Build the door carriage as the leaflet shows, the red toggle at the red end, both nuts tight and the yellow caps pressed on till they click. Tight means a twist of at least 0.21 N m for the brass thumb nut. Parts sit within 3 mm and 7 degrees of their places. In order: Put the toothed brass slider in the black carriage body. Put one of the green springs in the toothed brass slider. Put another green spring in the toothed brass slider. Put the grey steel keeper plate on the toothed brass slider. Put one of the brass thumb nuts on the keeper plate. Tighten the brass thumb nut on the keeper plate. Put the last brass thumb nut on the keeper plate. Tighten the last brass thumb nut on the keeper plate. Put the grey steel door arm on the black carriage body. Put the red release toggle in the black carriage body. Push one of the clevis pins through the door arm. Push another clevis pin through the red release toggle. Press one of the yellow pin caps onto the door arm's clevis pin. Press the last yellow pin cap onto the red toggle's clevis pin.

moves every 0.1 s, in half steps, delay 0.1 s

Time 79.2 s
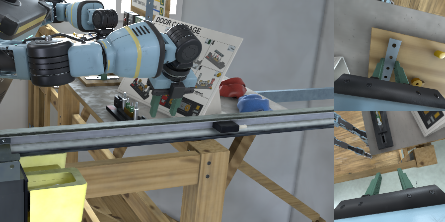C518 R506608594484593534591500541045e443567547 L451629747500600500462500593027e394578798

L502446494500504500500
L503440486500510500500
L505448474500520500500
L506462464500528500500
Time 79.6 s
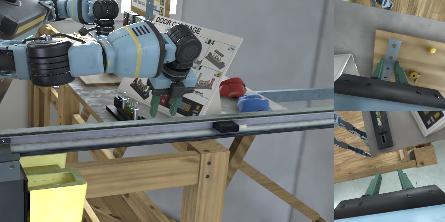C518 R506608594484593534591500541045e443567547 L451618745500600500467500594027e397575797

L507470456500532500500
L508474454500534500500
L508482452498534499500
L510488448498534499500
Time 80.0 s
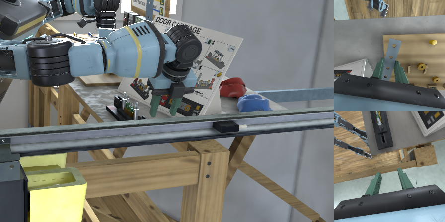C518 R506608594484593534591500541045e443567547 L453612735500600500491500600027e407569795

L512492447500534500500e548464479
L514494448500534500500e550464473
L513494450500534500500e545466474
L510494448500534500500e546472472
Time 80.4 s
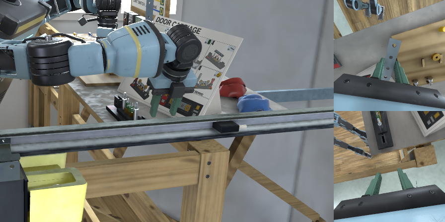C518 R506608594484593534591500541045e443567547 L455610725501600500513500599027e415563791

L512492447498532499500
L513494445500532500500
L513494445500534500500
L513494445500534500500
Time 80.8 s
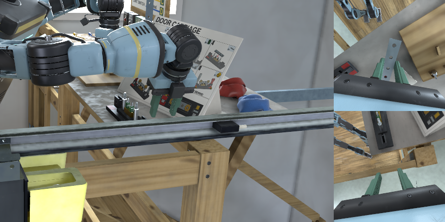C518 R506608594484593534591500541045e443567547 L458609712500600500540500592027e428556782

L513498445498534499500
L513498445498534499500
L513498445500534500500e541482457
L514496441500532500500e541478451
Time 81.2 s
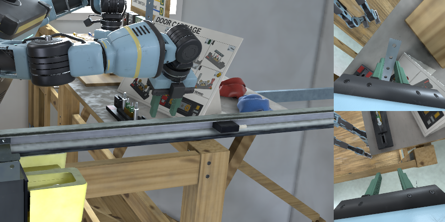C518 R506608594484593534591500541045e443567547 L461608702500600500560500580027e435554775

L518498436500528500500e543482443
L522500431500524500500e545486437
L526500425500520500500
L531496418499516497500
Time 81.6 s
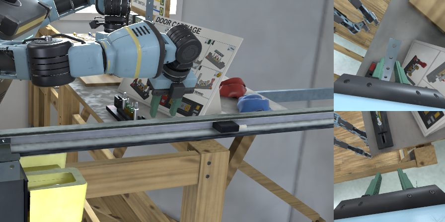C518 R506608594484593534591500541045e443567547 L465608687500600500577500564027e447550759

L532498416499516497500
L530498413500516500500
L531498411500516500500e532492414
L534498410498514499500
